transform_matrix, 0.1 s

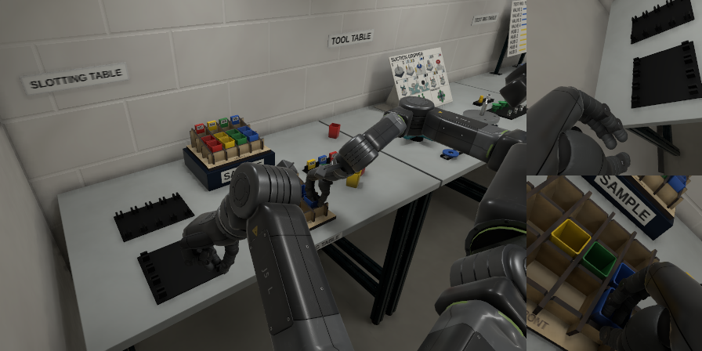R 478 -2 66, -1 0 -100, 97 -23 -1, 7, tips 15 37 125, 24 59 125, 6 58 125, -10 43 56, -22 41 51. L 411 427 202, 0 0 -100, -98 -21 0, 10, tips 15 -34 125, 24 -59 125, 6 -59 126, -10 -40 66, -21 -39 60. Base. Camera 79 675 634, 57 -63 -53, -75 -66 -1
right matrix: 0.233 0.973 -0.007 0.478 0.973 -0.233 0.001 -0.002 -0.001 -0.007 -1.000 0.066; gripper: 0.007; thumb: 0.015 0.037 0.125; index: 0.024 0.059 0.125; middle: 0.006 0.058 0.125; ring: -0.010 0.043 0.056; little: -0.022 0.041 0.051
left matrix: 0.210 -0.978 -0.001 0.411 -0.978 -0.210 -0.002 0.427 0.002 0.001 -1.000 0.202; gripper: 0.010; thumb: 0.015 -0.034 0.125; index: 0.024 -0.059 0.125; middle: 0.006 -0.059 0.126; ring: -0.010 -0.040 0.066; little: -0.021 -0.039 0.060
base: 0.000 0.000 0.000

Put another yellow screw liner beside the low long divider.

right matrix: 0.233 0.973 -0.006 0.478 0.973 -0.233 0.001 -0.002 0.000 -0.007 -1.000 0.066; gripper: 0.009; thumb: 0.015 0.035 0.125; middle: 0.006 0.059 0.125; ring: -0.010 0.042 0.057; little: -0.022 0.041 0.052
left matrix: 0.210 -0.978 0.000 0.411 -0.978 -0.210 -0.001 0.427 0.001 0.000 -1.000 0.202; gripper: 0.009; thumb: 0.015 -0.035 0.124; middle: 0.006 -0.059 0.125; ring: -0.010 -0.040 0.065; little: -0.022 -0.039 0.059
